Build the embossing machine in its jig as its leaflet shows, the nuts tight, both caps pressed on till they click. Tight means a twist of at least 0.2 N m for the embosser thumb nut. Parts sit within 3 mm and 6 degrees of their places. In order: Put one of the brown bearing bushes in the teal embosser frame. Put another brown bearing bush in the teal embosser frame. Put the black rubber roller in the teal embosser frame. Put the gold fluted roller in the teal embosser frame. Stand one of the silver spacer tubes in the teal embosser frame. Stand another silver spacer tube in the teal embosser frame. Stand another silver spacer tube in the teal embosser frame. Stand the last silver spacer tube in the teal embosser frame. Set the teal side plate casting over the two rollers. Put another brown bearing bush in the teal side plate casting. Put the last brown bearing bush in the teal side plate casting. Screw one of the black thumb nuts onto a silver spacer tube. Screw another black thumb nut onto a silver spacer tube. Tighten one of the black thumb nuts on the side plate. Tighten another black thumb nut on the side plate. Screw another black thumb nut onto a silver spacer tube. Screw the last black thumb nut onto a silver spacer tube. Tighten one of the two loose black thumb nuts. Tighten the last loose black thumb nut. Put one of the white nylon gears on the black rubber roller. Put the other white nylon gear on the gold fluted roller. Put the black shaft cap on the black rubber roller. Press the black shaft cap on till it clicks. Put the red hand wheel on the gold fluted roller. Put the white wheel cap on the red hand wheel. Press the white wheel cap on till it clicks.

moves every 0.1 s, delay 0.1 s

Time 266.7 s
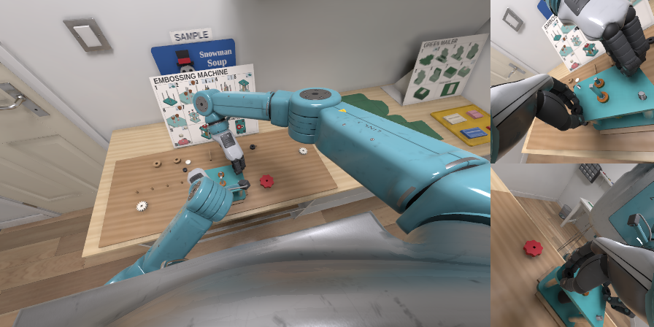C558 R490619325502600496547495412021t515528625i524564625m507565625e533555316 L468619301497600505563505423022t515472625i524435625m506435625e437606236

R500500500500524500500t501518494i499494497m499494497e517502505 L500500500500524500500t501488496i499504498m500503498
R501500500500545500500t502520493i499492498m499492497 L499500500500545500500t502480493i498508497m500507497
R501500499500556500500t503525491i498490497m499490496 L499500500500556500500t502479493i498509497m500508497
R501500499499559501500t504526491i498489497m500489496e562510504 L499500500500559500500t501476491i498511497m500510496e431478497
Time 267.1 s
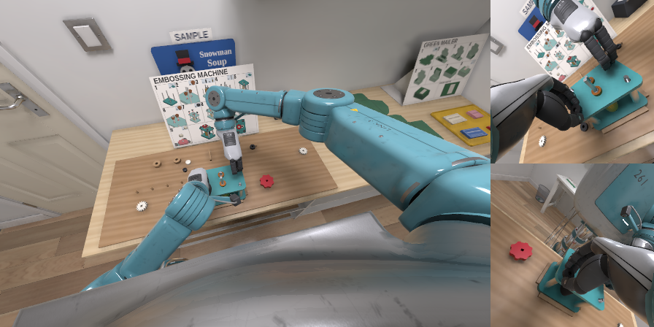C558 R491619325500600496497496400017t514531624i524562624m506563624e546558318 L468619301499600505516505401017t517469624i523437624m506437624e421604233

R501499499499560501500t504526490i498489496m500489496 L499500501500559499500t501476491
R500500499499560501500t504524491i498489497m500490496 L499500500500559499500t501475491i499512497m499511496
R500500499500560501500t503522492i498490497m500491496e562504490 L499500500500559499500t501476491m499510496
R500500499500559501500t503520493i498491497m500492497 L499500501500558499500t500478492i499511497m500509497
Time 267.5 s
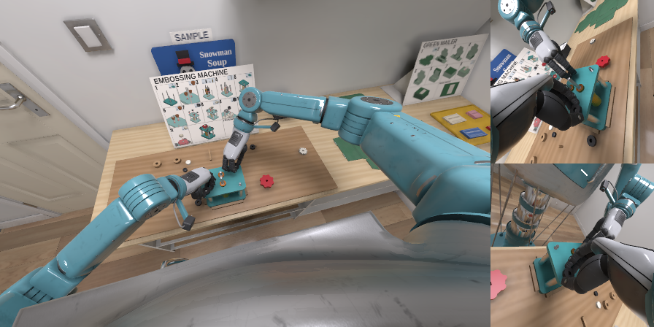C558 R491619326497600498423496436017t515531624i524563625m506563624e572560316 L467620301502600504437504423016t516469624i524438625m505437624e396591238

R500500499500553501500t503517494i498492497m500493497 L499500501500553498500t500480493i498509497m501508497
R500500499499547501500t502516495i499492498m500494498 L500500501499547499500t500483494i498508497m501507497
R500500498499544501500t502514496i499493498e522513485 L500500501499545499500t500486496i499506498m500506498
R499500498499545501500e514535476 L500500501500545500500t500487496
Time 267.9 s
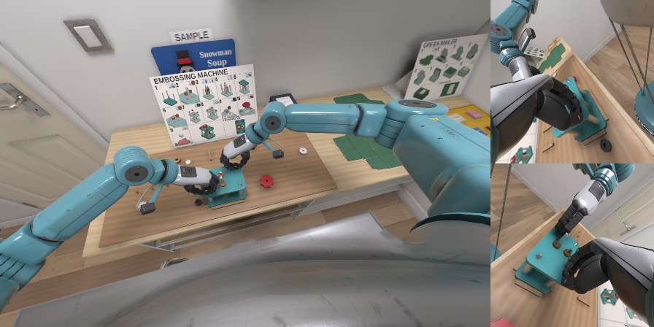C558 R491619325496600500400496501017t514531624i524562625m506564624e586561312 L467620302505600500402505482017t515469624i524437625m506437624e391580250

R499501499500547501500m500494498e504551469 L501500501500547500500i499506498
R499501499500551500500t504514496i499495498e491551470 L501500501500551500500m500505498
R500500500500556500500 L501500501500555500500
R500500500501559500500 L501500500500558500500
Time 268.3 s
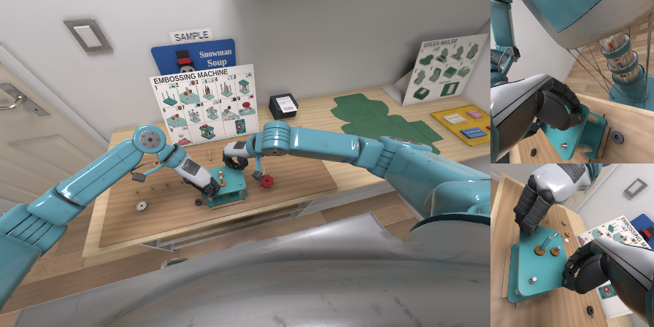C558 R491619325497600503425496566017t514531624i524562624m506564624e584580300 L467620302505600497414505551017t515469624i524437625m506437624e400576266

R500500500501559500500 L501500500500558500500t500485496m500506498
R500500500500542500500t504516495i498493498 L501500500499541501500
R500500500500519499500 L501500500499518501500
L501500499500504501500
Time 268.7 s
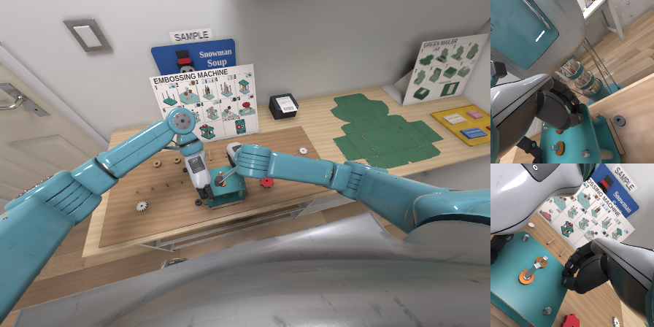C558 R491619325498600505473495596018t515531624i524563625m506563624e570590295 L467620302503600494455506589017t515470624i524437625m506437624e412572277

Rt503514496
Rt502510497i499495498m500496498
R500500500500500500500t501506498i499497499m500498499 Lt500491498i499503499m500503499e498496502
Rt500501500i500499500m500499500 Lt500499500i500501500m500501500
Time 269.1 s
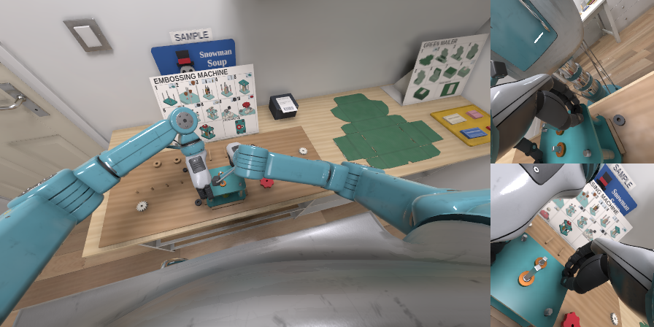C558 R491619325499600505473495596018t516530624i524563624m506564624e570590295 L467619302502600495456506589018t515470624i524437625m506437624e412571277

R500499500500491500500t500499500i500501500m500501500 L500499499500490501500t500501500i500499500m500499500e489494498
R501498500500469500500t500499500i500502500m500502500 L500497499500469500500t500501500i500498500m500498500
R501496500500450500500t500499500i500502500m500502500e543469517 L500496499500451500500t500501500i500497500m500497500
R501496500500443500500t500498500i500503500m500503500e542461520 L500496499500443500500t500501500i500497500m500497500
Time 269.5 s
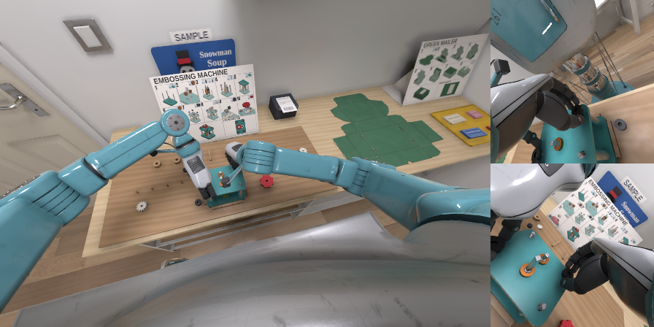C558 R491618325498600504439495579023t516528624i524566625m506566625e579584298 L467618302503600496426505567023t515473625i524435625m506435625e403571271

R501496500499443500500t500497500i500503500m500503500 L499497499500442500500t501504499i500496500m500496500
R501497501499446500500t500496500m500503500 L499498499500445499500i500496500m500496500
R501498501499449501500i500502500m500502500 L499499499500449499500t500503500
R501499502499452501500 L500499500500451500500
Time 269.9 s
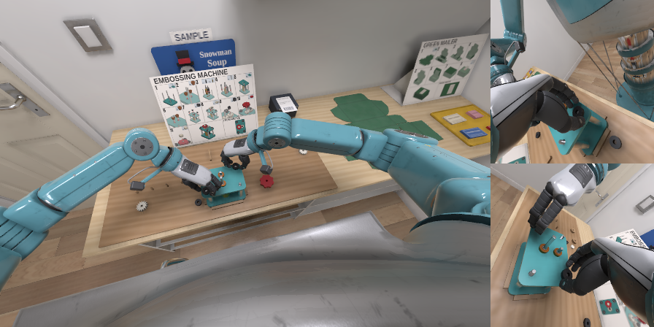C558 R491617325496600502401496514029t516524624i524569625m506569625e587569307 L467618302505600499400505495031t515477624i524431625m506431625e390575255

R500499502499453501500t499499500i500501500m500501500 L500499500501452500500e491512469
R499499501499451500500 L500500499501451500500
R499499501499446500500 L500500499501447500500
R499499501499442500500 L501500500501443499500
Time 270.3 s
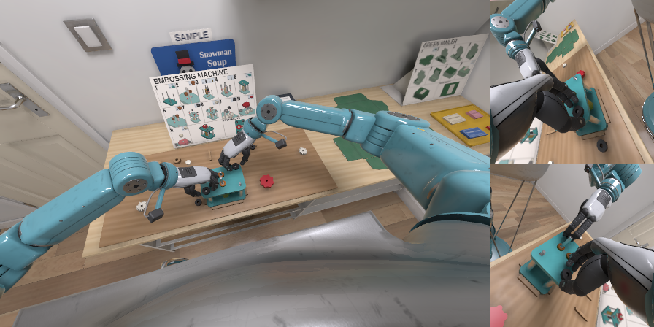C558 R491617326496600498415496447031t515524624i524569625m506570625e576565313 L467618301503600503427504431032t515477624i524430625m506430625e389582244

R499500500499441500500 L501501501501441499500
R499502499500441500500e437485512 L500501501501440500500
R500503499500441500500 L500502501500440501500
R500503500501443499500 L500503500500442501500
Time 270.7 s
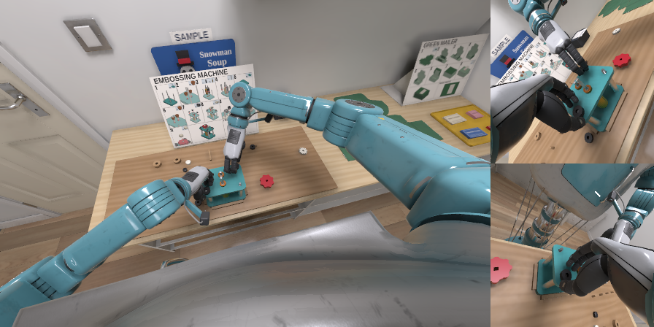C558 R490617325497600495483494402031t515524624i524569625m506570625e551560318 L468618302502600506502505400032t515477624i524430625m506430625e408597240

R500503500501447498500e446487495 L501504499500447501500
R500504500501453498500e456484494 L502504499500453501500e574519489
R500503501501470499500e473487496 L501503499499469501500e560514483
R501501501501487499500
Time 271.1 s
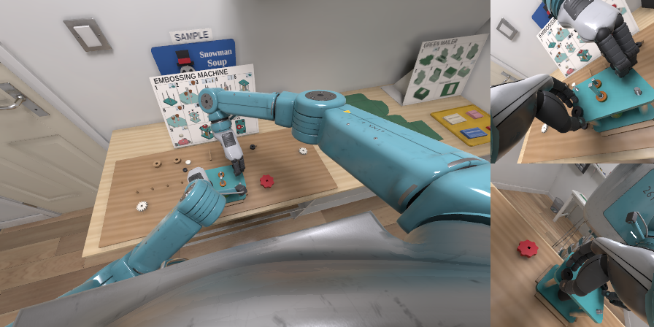C558 R490619325501600495544495410031t515524624i524569625m506570625e534555316 L468619302499600505561505421032t515477624i524430625m506430625e435606237

L500502499
R499500500
hold
Rt500505500i500497500m500496500 Lt500494500i500504501m500504501
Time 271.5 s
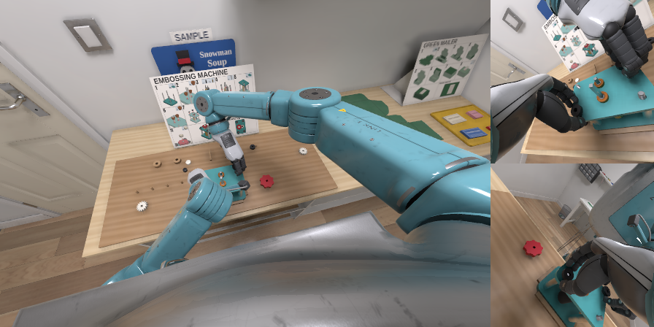C558 R490619325502600496547495412031t515524624i524569625m506570625e533555316 L468620301498600505563505422032t515477624i524430625m506430625e436606236

L500500499
R500500501500501500500t500505500 Lt500494500i500505500m500504500
Rt500499500i500497501m500496501 L500500499500501500500t500499500i500502500m500501500
Ri500497501m500496501 Lt500493498i499505498m500504498
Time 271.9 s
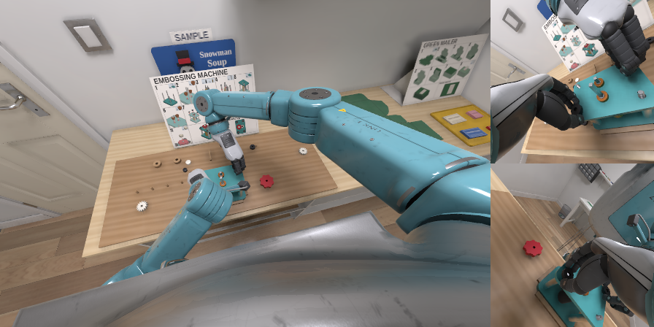C558 R490619325502600496546495411024t515527624i524566625m506566625e533555316 L468620301497600505562505422022t515472625i524434626m506434625e436606236

R500501499500501500500i500496500 Lt501484495i499509497m500508497
R500501500500511500500t501511498i500497499m500496498 L500500500500511500500t502477492i498513496m500511496
R501500500500533500500t502522494i499493497m500492496 L500500500500533500500t503477492i498513496
R501500501500550500500e545508509 L500500501500550500500
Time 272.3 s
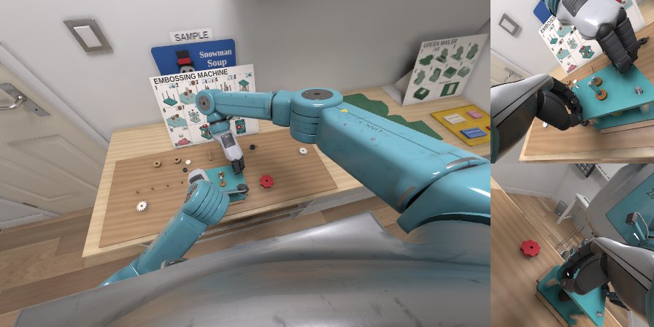C558 R490619325501600496527495404019t515529624i524563625m506563625e538556317 L468620301498600505545505411017t515469624i524436625m506437624e430606235

R501500500500557500500t503520494i499492498m499490496 L500500500500557500500t502479493
R501500500499558501500t503520494i499491498 L500500500500558500500t502480493i498511497e432474501
R501500499499559501500t503520493i498491497m499489495 L500500500500558499500t502482494m500507497
R501500499500559501500t503518494i498492497m500491496e564505492 L500500500500558499500t502483494i499509497
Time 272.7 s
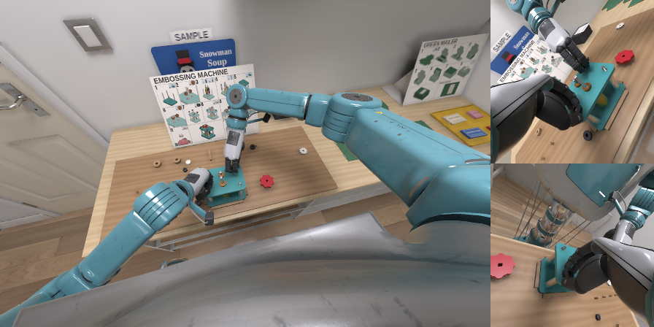C558 R491619326498600496448496414017t514531624i524563625m505563625e562560318 L467620301501600505466505406017t515469624i524436625m506437624e403596235

R501500499500559501500t503515496i498493498m500492497 L501501500499558499500t502484495m500506498
R501500499500556501500t503514496m501493497 L501500500499556499500t502485495m500505498
R501500499499551501500t502513496i499493498 L501500500499550499500i498507498
R500501498499546501500t502512497i499494498m500494498e528504488 L501500499499546499500e499484528
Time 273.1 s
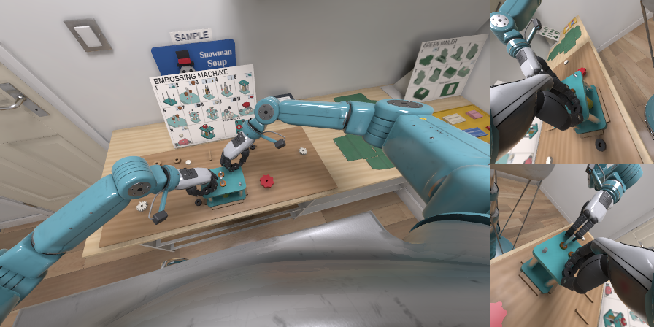C558 R491619326496600499403496477017t515531624i524563625m506563625e583560314 L467620302504600502410505457017t515469624i524436625m506437624e390582246

R500501498500545501500t501511497e519523481 L501500499499546499500
R499500498500545501500t502510497e510542473 L501500499500547499500t501484495i499509498m500506498
R500501499500548500500i499496499m500495498e499551469 L501500499500549500500
R500501499501553500500 L501500499500553500500
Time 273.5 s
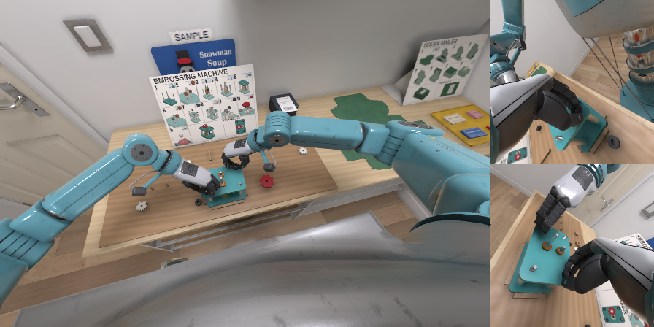C558 R491619325496600501408496540018t514530624i524563625m506563625e587573304 L467620302505600499403505522017t516469624i524436625m506437624e395577259

R500500500501557500500t503512497i499495499m500494498 L501500499499556500500
R500500500501559500500t503513496i499494498 L501500499499558500500t501485496i498508498m500505498
R500500500501551500500 L501500499500550501500e535484534
R500500500501530500500 L501500498500529501500t501487496i499507498m500504498
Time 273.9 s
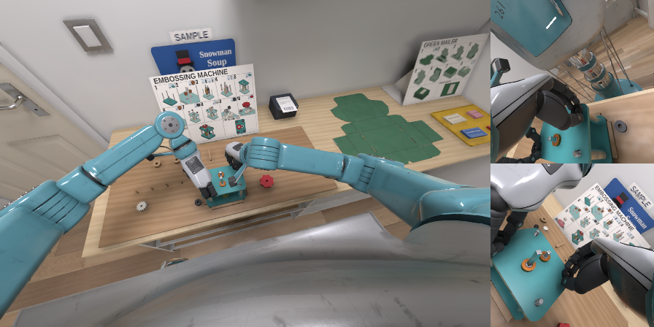C558 R491619325498600504462496593017t515530624i524563625m506562625e574588296 L467620302503600495445506583017t515470624i524437626m506437624e409572275

Lt501488496i499506498
L500500498500502501500t501489497m500503499
R500500500 Li499505499
Rt501511497m500495498 Lt501489497i499504499m500502499
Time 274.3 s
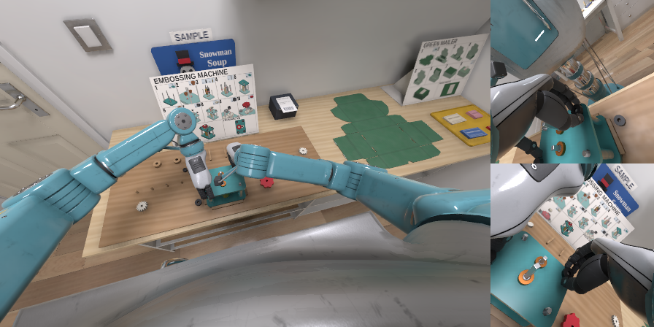C558 R491619325498600505471495596017t515530624i524563625m506562625e571590295 L467620302502600495453505588018t515470624i524437626m506437624e411571277

Rt501505499i499498499m500498499 L500501499t500495499i500502500m500501500
R500500500500498500500t500499500i500501500m500501500 L500501499500498500500t500501500i500500499m500500499
R500498500500481500500t500499500i500501500 L500499498500481500500i500499500m500499500
R500497500500459499500t500498500i500502500m500502500 L500497498500459501500t500502500i500498500m500498500
R500496500500445500500t500498500i500502500m500502500 L499496499500445500500t500501500i500497500m500497500e460510464
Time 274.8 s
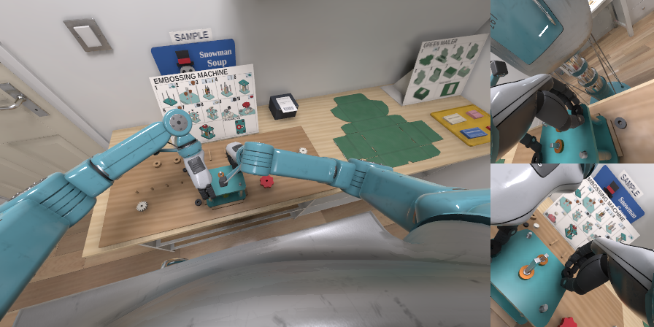C558 R491619325498600504446496584022t515528624i524565625m506564625e577586297 L467619302503600496431505572022t515473624i524436625m506436624e406573272

R501496499500442500500t500496500i500504500m500505500 L499496499500442500500t501503500i500495500m500495500e459509459
R501496500499444501500i500504500m500505500 L499497499500444499500t501504500i500495500e465508459
R500497501499448501500t500497500 L500498500500448499500t500503500m500496501
R500497502499451501500e496470521 L500498500500450499500
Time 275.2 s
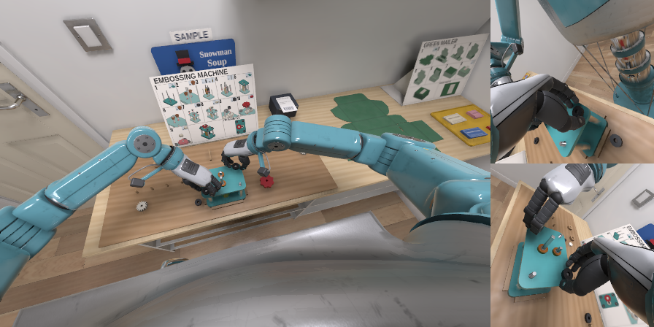C558 R491617325497600502402496521030t515524624i524569625m506569625e587571306 L467618302504600499400504502031t515477624i524430625m506431625e391576256

R500498501499452501500 L500498499500451499500
R500499501499451501500 L501499499501451500500
R499500500499447501500 L501500499501448500500e508524472
R499499501499443500500 L501501499501444500500
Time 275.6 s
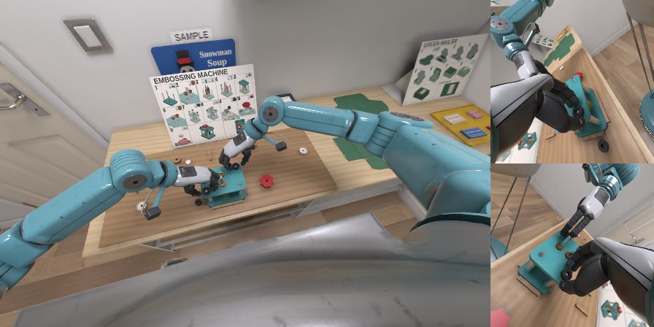C558 R491617325496600498412495453031t515524624i524570625m506570625e578565313 L467618301503600503423504436032t515477624i524430626m506430625e389582244

R498500501500441500500 L500500500501442499500
R498501500500441500500e437488512 L500500501501441499500
R499502500500441499500 L500502501500441500500
R500502500500442499500e437484502 L501503500500441501500
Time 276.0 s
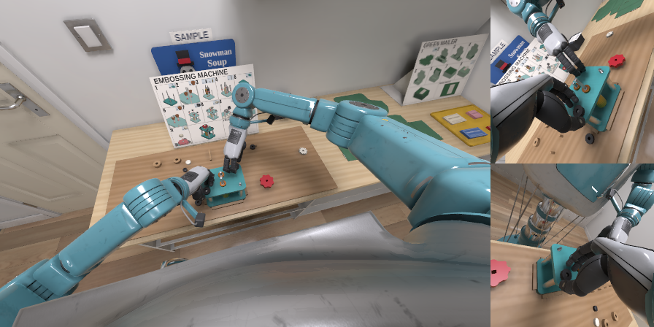C558 R491618325498600495476495403031t515524624i524570625m506570625e553561318 L467618301502600505495505400032t515477624i524430626m506430625e407597238

R500504499500445499500 L501504499500445501500
R499504500501449499500e452485494 L502504499500449501500e570518498
R499503500501463499500e467486495 L502503499499463501500e562513490
R500501501501482499500 L501502498499482501500
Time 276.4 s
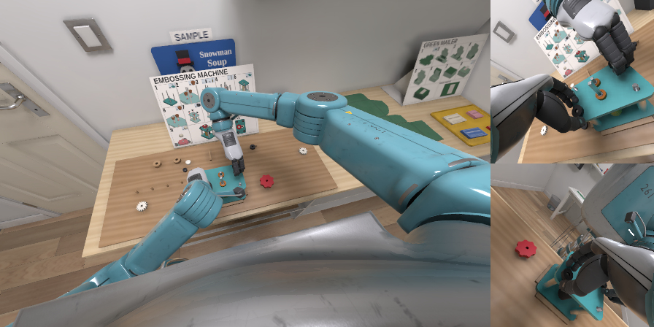C558 R490619325501600494543495410031t515524624i524570625m506570625e534555316 L468619302499600505560505420032t515477624i524430626m506430625e434606237

R501501500501495499500
hold
hold
Rt500503500i500498500m501497500 Lt500496500i500504500m500503500
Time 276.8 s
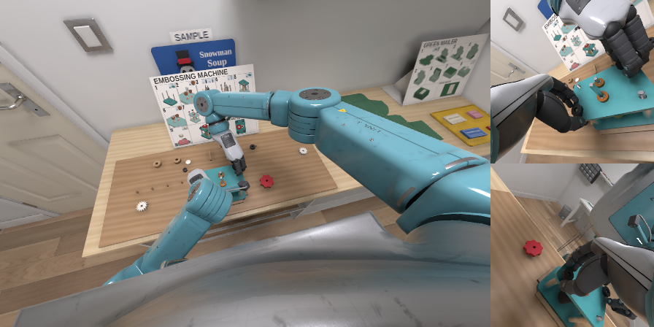C558 R491619325502600495547495412031t515524624i524570625m506570625e533555316 L468620301498600505563505423032t515477624i524430626m506430625e436606236

R500500500500501500500t500505500i500497500m501495500 L501500500t500494500i500506500m500505500
Ri500497500 Lm500505500
R500500500500501500500t500504500i500497500m500495500 L500500500500501500500t500495500i500505500m500505500
R500500500t500499500i500497500 L500500500t500494499i499504499m500502499
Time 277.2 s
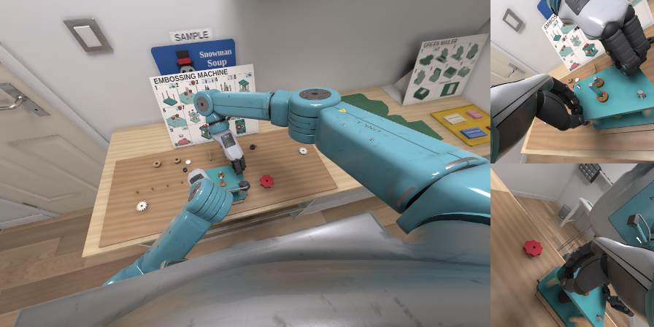C558 R491619325502600495546495411023t515528624i524566625m507565625e533555316 L468620301497600505563505422021t515472625i524435626m506435625e436606236

R500500500500505500500i500497501 L500500500500505500500t501484495i498508497m500507497
R500501500500524500500t500501500i500501501 L500501500500523500500t503475490i498512495m499510495
R501501500500544500500t501514496i499496498m499493497 L499500500500544500500t502479492i498511496m500509496
R501500500500555500500t502525492i498491496m499488495e553509508 L499500501500556500500t502480493i498512497
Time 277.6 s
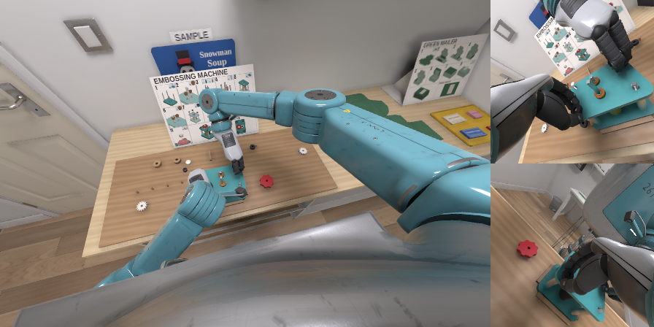C558 R490619325501600495516495401020t515528624i524564625m506563625e541557317 L468620301499600505535505407017t516468624i524436625m506437624e426605234

R501500500500558500500t503528490i498489496m499487494 L500500501500558500500i498512497
R501499500499559500500t503525491 L500500500500558500500m500508498
R501499500499559501500t503523492e565507494 L500500500500559499500t501481494i499511497m499507498
R501500499500559501500t503521492i499491497m500488495 L500500500500559499500t500482494i499510497
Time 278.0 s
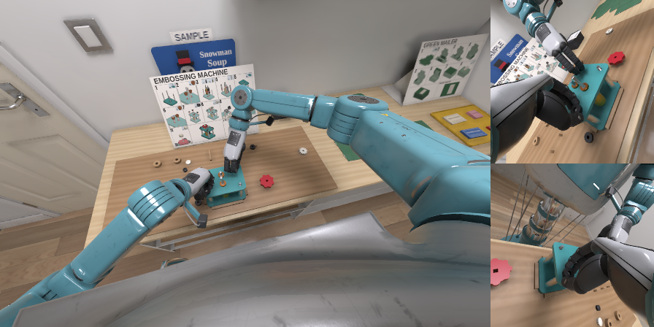C558 R491619326498600497439496421017t515531624i524563624m506562625e566561317 L467620301502600505455505411017t516469624i524437625m506437624e401594235

R501500499500558501500t502519494i499492498m500489496 L500500500499557499500t501484495i499509497m500506498
R501500500500553501500t502517494i499493498m500490496 L500500500499552499500t501485496i498508498
R501500499500548501500t501516495 L500500500499548499500t501486496i498507498m501505498
R501500498500545501500t501514496i498494498m500491496e524513484 L500500500500546499500t501487496i498506498m500504498
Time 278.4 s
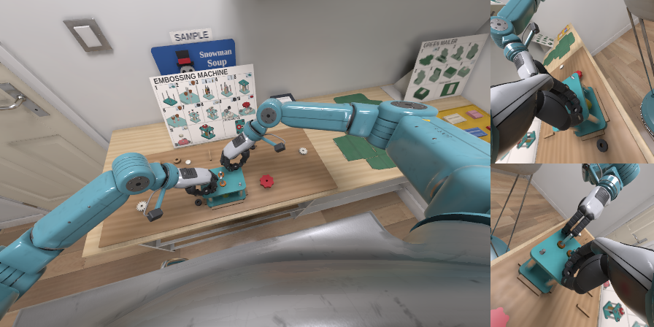C558 R491619326497600500401497485017t516531624i524564625m506563625e584560313 L467620302504600501406505466017t515469624i524437625m506437625e390581247

R500500498499545501500t501513496e515535475 L501500500500546499500t501488497
R500501498500547501500m499492497e504550468 L501500500500547500500t500489497m500504499
R500501499501552501500i499495499 L501500500500551500500t500488497
R500500500501556501500 L501500500499555500500t500487496i499507498m500505499
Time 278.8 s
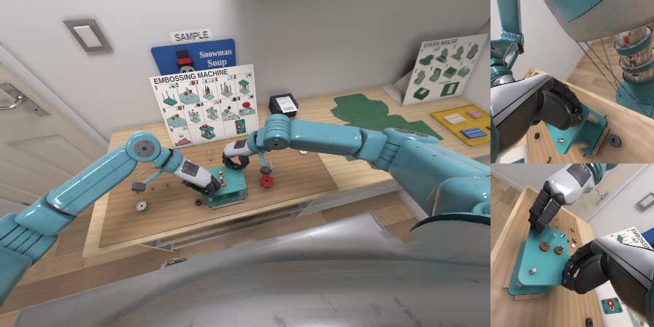C558 R491619325497600502413496549017t515531624i523564625m506563625e586576302 L467620302505600498406505533017t515469624i524437625m506437625e397577261

R499500500501559500500t502515495i499493498m500491496 L501500499499558500500
R499500500501557500500t501515496 L501500499500556500500m500504498
R500499500501539500500t501515496m500492497 L501500499500538501500t501487496i499506498
R500499500501517500500i499494498m500493497 L501500499500516501500
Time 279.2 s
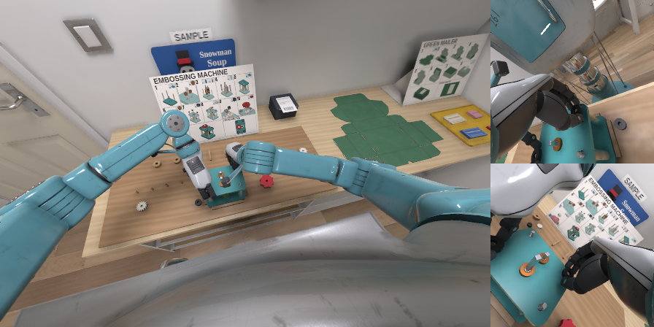C558 R491619325498600504467495594017t515530624i524563625m506562625e572589295 L467620302503600495450506586017t515470624i524437625m506437625e411572276

Rt501513496i499495499m500494498
Rt500511497i499497499m500495498
R500500500500500500500t500512497i499496499m500494498 Lt501485496
Rt500507498i500497499m500497499 Lt500492498i499503499m500502499
Rt500501500i500499500m500499500 Lt500499500i500501500m500501500
R500499500500489500500t500499500i500501500m500501500 L501499499500488500500t500501500i500499500m500499500e490499495
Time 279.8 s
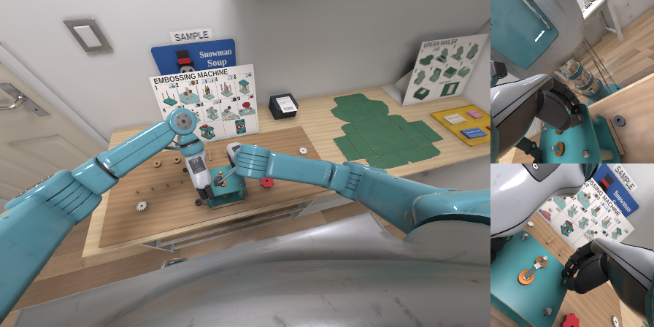C558 R491619325499600505471495596019t515529624i524564625m506562625e571590295 L467620302502600495453506588019t515471624i524437625m506437624e412572276

R500497500500467500500t500499500i500502500m500502500 L500498499500467501500t500501500i500498500m500498500
R500496500500449500500t500498500i500502500m500502500 L500496499500449501500t500501500i500497500m500497500
R500496500500442500500t500498500i500503500m500503500 L499496499500442500500t501502500i500497500m500497500
R500496500499442500500t500496499i500504500m500506499 L499497499500443499500t501504499i500495500m500496500
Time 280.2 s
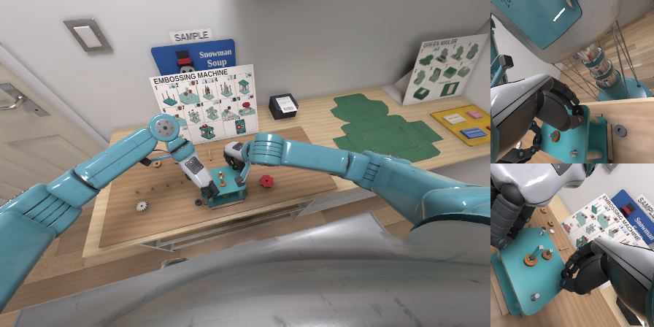C558 R491618325498600504421496561024t515527624i524566625m506565625e584580300 L467619302504600497411505545024t514474625i524434625m506434625e399575265

R500497500499446501500t500496500m500505500 L499498499501446499500m500496500
R501497501499450501500e501468522 L500498500501449499500t500502500m501497501
R501498502499452501500 L500498500500451499500
R500498502499451501500 L500499499500451500500i500499500
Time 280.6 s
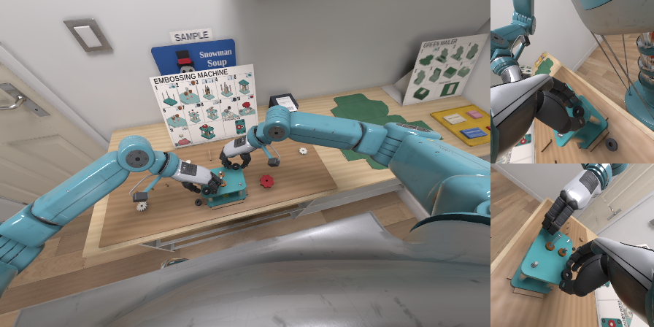C558 R491617326496600501400496493032t515523624i524569625m506570625e585567309 L467618302505600500404505473031t515477624i524431625m506430625e389578250

R498499501499448501500i500501501 L501500499500449500500m500499500
R498499500499445501500 L501500499501445500500
R499500500499442500500 L501500500501442500500
R499501500500441500500 L501501500501441500500
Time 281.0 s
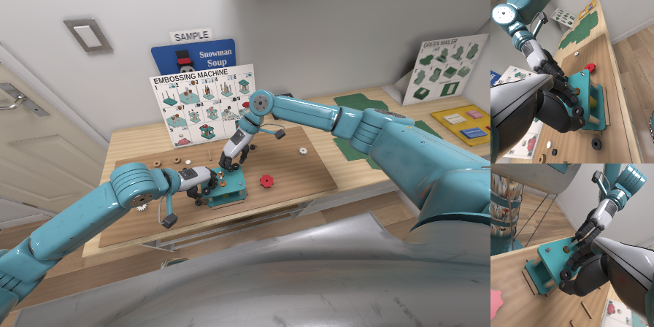C558 R491617326496600496433495426032t515523624i524571626m506570625e568565315 L467618301503600503449504414032t515477624i524430625m506429625e394588241

R499502500500441500500e436483510 L500501501501441500500
R500502500501441499500 L500502500501441500500
R500503500501442499500 L500503499500442501500
R499504499501444499500e446485494 L502505499500444501500e575521500
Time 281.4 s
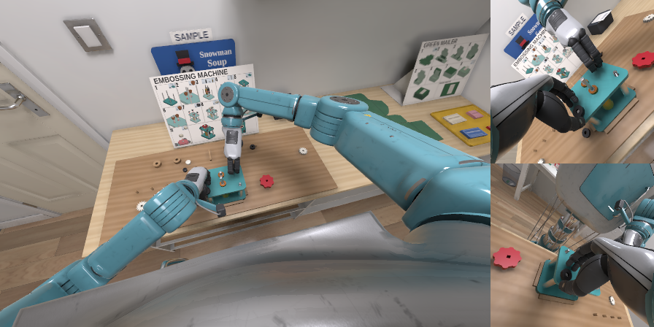C558 R490618325499600495510495401032t515523624i524570626m506570625e543559317 L467619301500600506529505404032t515477624i524430625m506429625e419602239

R500504500501455498500e460484495 L502504499500455501500e573516489
R501502501501476498500e479489497 L501503498499475501500e547508488
hold
L500501500
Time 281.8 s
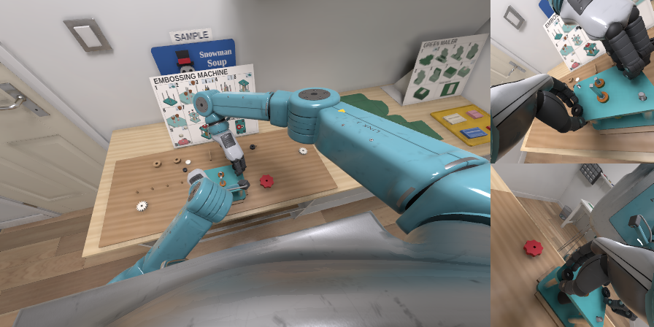C558 R491619325502600495548494413032t515523624i524570626m506570625e533555316 L468620301498600505565505425032t515477624i524430625m506429625e438606235

hold
Rt500503500i500496500m501498500 Lt500498500i500501500m500502500
Rt500505500i500493500m501495500 Lt500495500i500504500m500505500
Rt500505500m500495500 L500500500500501500500t500495500m500505500
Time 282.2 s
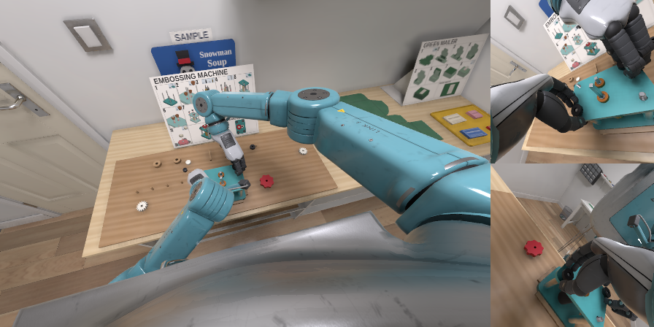C558 R491619325502600495548495413027t515525624i524567626m507568625e533555316 L468620301497600505565505424029t515475624i524431625m506431625e438606236

Rt500505500i500495500m500495500 Lt500495500i500504500m500505500
R500500500500501500500t500504500 L500500499500501500500t500496500i500504500m500504500
Rt500505499i499496499m500498499 Lt500501500i500504500
R500500500500503500500t501512496i499493497m500494497 L500500500500503500500t500495499i499501500m500502499
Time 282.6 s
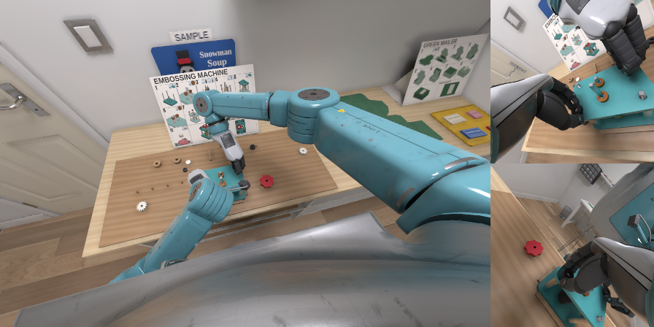C558 R491619325502600495548495412020t515528625i524563626m507564626e533555316 L468620301497600505564505423021t515472625i524435625m506436626e438606235

R500500500500521500500t501516495i499492497m499493497 L500500500500521500500t501487496i499505498m500506497
R500500500500543500500t501512497i499495498m499495498 L500500500500543500500t502481494i499508497m499508496
R501500500500555500500t501508498i499496499 L500500500500556500500e435489493
R501500500500558501500e562510506 L500500500500558500500t501481494i499510498m500509497
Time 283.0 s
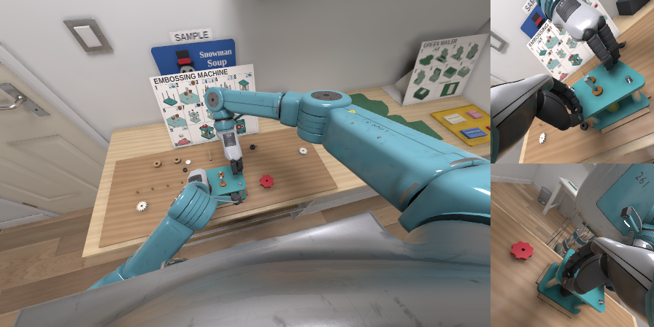C558 R491619325500600495500495400018t515529624i524562625m506563625e545558318 L468620301499600505519505402017t516469624i524436625m506437624e421604233

R501500500500559501500m500496499 L500500500500558500500t501480493i498510497m500510496
R501500500500559501500t501510497i499495498 L500500500500559499500
R501500500500558500500t501511497i499494498m500495498e561504490 L500500500499559499500t501482494i498509497m500509497
R501501500500558500500t502512497i499493498 L500500500499557499500
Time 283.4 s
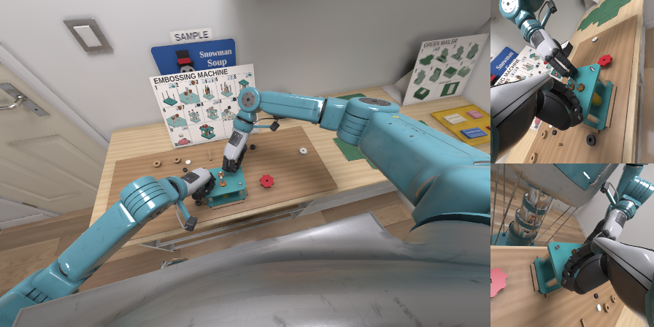C558 R491619325497600498426496433018t515530624i524562625m506563625e571561316 L467620301502600504440505420017t515469624i524436625m506437625e397591237

R501501500500554501500m500494497 L500500500499553499500t501483495i499508498m500508497
R501501500500548501500 L501500500499548498500t501484495
R500501499500545501500e524512485 L501500500499546499500t501485495i499507498m500507497
R500501499500545501500t501510497e516532476 L501500499500546499500t501486496
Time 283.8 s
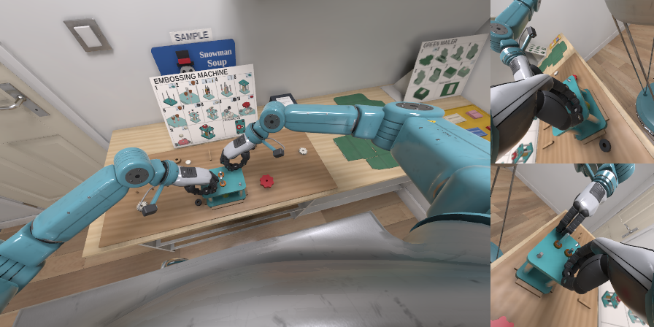C558 R491619325496600500400496498017t515530624i524562625m506563624e586562311 L467620302505600501402505479017t515469624i524436625m506437625e391580250

R500500499500546501500e506548469 L501500499500547500500t500487496i499506498m500506498
R500501500500551500500 L501500499500550500500
R500501500501556500500e480545474 L501500499499555500500
R500500501501559500500 L501500499499558500500
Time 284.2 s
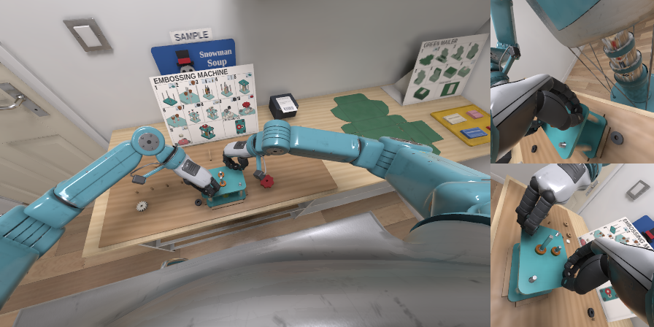C558 R491619325496600503423496564017t514530624i524562625m506563624e584580300 L467620302505600497412505548017t515469624i524437625m506437625e400576265

R500500501501558500500t503511497m500495499 L501500499500558500500
R501500500501541499500 L501500499500540501500
R501500500501519499500 L501500499500518501500e513492512
hold
